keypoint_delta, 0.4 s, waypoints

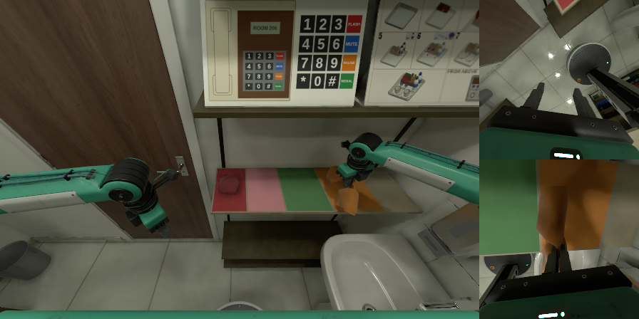R 451 523 424, 20 98 4, 95 -21 22, 4. L -234 465 220, 0 100 0, 70 0 -71, 60. Base. Head 0 42. Camera 1637, 0 67 74, 100 0 0

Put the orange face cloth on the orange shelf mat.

R602539571576478513564468507 L500500500500500500500500500
